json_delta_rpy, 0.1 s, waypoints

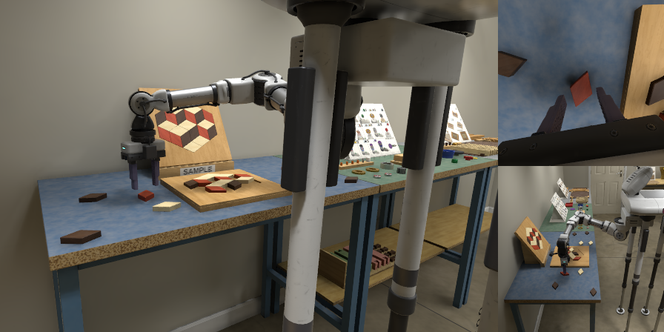R 679 241 44, 0 0 -100, 20 -98 0, 52. Base. Camera -232 492 300, 81 -54 -21, -55 -84 2

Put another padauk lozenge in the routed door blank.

{"arm": {"position": {"x": 0.3, "y": -1.1, "z": -12.6}, "rotation": {"roll": 0.1, "pitch": -0.1, "yaw": 0.0}}, "base": {"forward": -0.2, "left": -0.3, "turn_left": 0.0}}
